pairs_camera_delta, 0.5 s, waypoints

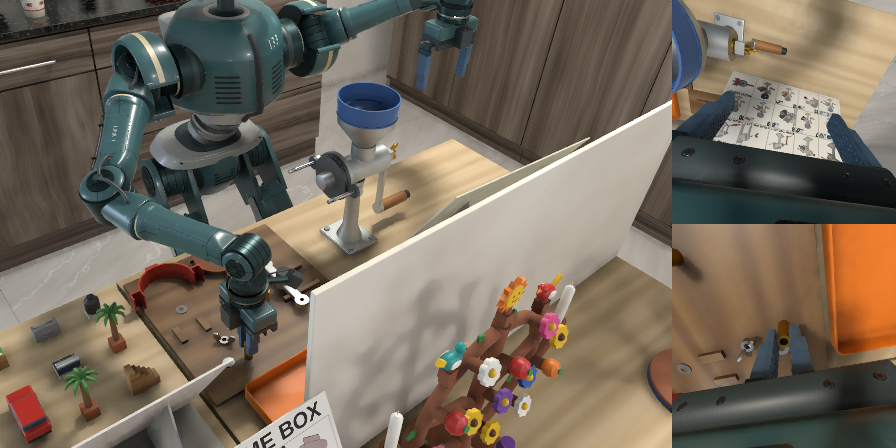R -157 215 1094, -8 78 62, 64 52 -57, 14. L 220 -309 1277, -7 78 62, 77 -35 54, 110. Base. Camera 1682, 7 -78 -62

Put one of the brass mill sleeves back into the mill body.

R: position x=+21 y=-87 z=-22 rotation rx=+11.1 ry=+8.8 rz=-9.8 grip=-4 | L: position x=+0 y=+0 z=+0
